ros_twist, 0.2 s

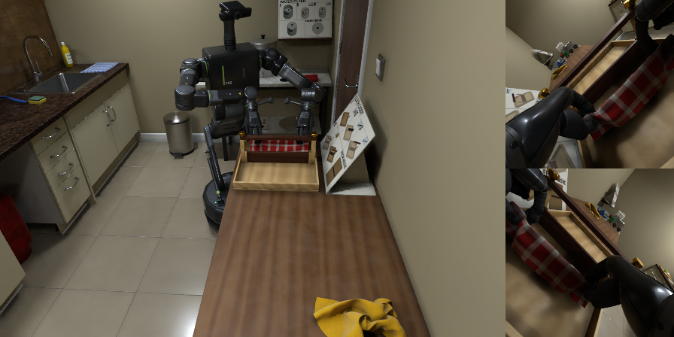R 514 -29 69, 18 -6 -98, 97 -18 19, 2, tips 16 42 122, 23 59 125, 7 58 125, -10 43 56, -22 42 51. L 599 156 70, 18 -9 -98, -79 59 -19, 1, tips 18 -40 123, 24 -56 125, 7 -56 124, -10 -43 56, -22 -42 51. Base. Camera 1888 -481 833, -81 25 -54, 32 95 -4

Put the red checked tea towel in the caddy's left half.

right_twist: {linear: {x: -0.023, y: 0.006, z: -0.005}, angular: {x: 0.06, y: 0.14, z: 0.00}}
right_gripper: {position: 0.001}
right_thumb: {thumb_x: 0.000, thumb_y: 0.000, thumb_z: 0.000}
right_index: {index_x: 0.000, index_y: 0.000, index_z: 0.000}
right_middle: {middle_x: 0.000, middle_y: 0.000, middle_z: 0.000}
right_ring: {ring_x: 0.000, ring_y: 0.000, ring_z: 0.000}
right_little: {little_x: 0.000, little_y: 0.000, little_z: 0.000}
left_twist: {linear: {x: -0.024, y: 0.012, z: -0.005}, angular: {x: 0.05, y: 0.15, z: 0.00}}
left_gripper: {position: 0.000}
left_thumb: {thumb_x: 0.000, thumb_y: 0.000, thumb_z: 0.000}
left_index: {index_x: 0.000, index_y: 0.000, index_z: 0.000}
left_middle: {middle_x: 0.000, middle_y: 0.000, middle_z: 0.000}
left_ring: {ring_x: 0.000, ring_y: 0.000, ring_z: 0.000}
left_little: {little_x: 0.000, little_y: 0.000, little_z: 0.000}
cmd_vel: {linear: {x: 0.000, y: 0.000}, angular: {z: 0.00}}
